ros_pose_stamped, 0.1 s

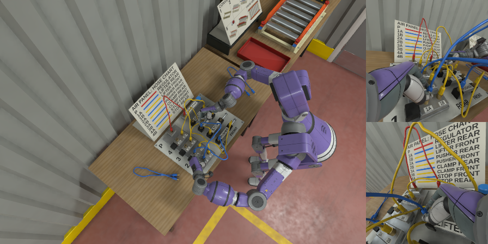R 559 11 911, 21 75 -63, 92 -36 -12, 1, tips 14 36 125, 16 60 126, 6 45 62, -11 44 55. L 527 226 911, -40 -62 -68, -79 61 -8, 1, tips 16 -35 124, 16 -58 126, 6 -45 63, -10 -44 56. Base. Camera 544 693 2370, 8 -42 -90, -99 -14 -2
right_pose: {position: {x: 0.5589, y: 0.0112, z: 0.9115}, orientation: {x: -0.760, y: -0.487, z: -0.323, w: 0.285}}
right_gripper: {position: 0.0012}
right_thumb: {thumb_x: 0.0139, thumb_y: 0.0360, thumb_z: 0.1245}
right_index: {index_x: 0.0163, index_y: 0.0597, index_z: 0.1259}
right_middle: {middle_x: 0.0063, middle_y: 0.0446, middle_z: 0.0624}
right_ring: {ring_x: -0.0105, ring_y: 0.0436, ring_z: 0.0553}
left_pose: {position: {x: 0.5267, y: 0.2259, z: 0.9112}, orientation: {x: 0.390, y: -0.828, z: 0.210, w: 0.343}}
left_gripper: {position: 0.0013}
left_thumb: {thumb_x: 0.0161, thumb_y: -0.0350, thumb_z: 0.1238}
left_index: {index_x: 0.0159, index_y: -0.0577, index_z: 0.1262}
left_middle: {middle_x: 0.0060, middle_y: -0.0447, middle_z: 0.0629}
left_ring: {ring_x: -0.0099, ring_y: -0.0436, ring_z: 0.0558}
base: {forward: 0.0000, left: 0.0000, turn_left: 0.000}

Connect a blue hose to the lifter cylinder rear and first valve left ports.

right_pose: {position: {x: 0.5579, y: 0.0110, z: 0.9041}, orientation: {x: -0.760, y: -0.485, z: -0.324, w: 0.285}}
right_gripper: {position: 0.0000}
right_thumb: {thumb_x: 0.0185, thumb_y: 0.0664, thumb_z: 0.1110}
right_index: {index_x: 0.0216, index_y: 0.0291, index_z: 0.1109}
right_middle: {middle_x: 0.0062, middle_y: 0.0448, middle_z: 0.0628}
right_ring: {ring_x: -0.0105, ring_y: 0.0426, ring_z: 0.0563}
left_pose: {position: {x: 0.5267, y: 0.2259, z: 0.9052}, orientation: {x: 0.391, y: -0.828, z: 0.210, w: 0.343}}
left_gripper: {position: 0.0000}
left_thumb: {thumb_x: 0.0181, thumb_y: -0.0650, thumb_z: 0.1097}
left_index: {index_x: 0.0220, index_y: -0.0258, index_z: 0.1092}
left_middle: {middle_x: 0.0060, middle_y: -0.0447, middle_z: 0.0630}
left_ring: {ring_x: -0.0099, ring_y: -0.0436, ring_z: 0.0559}
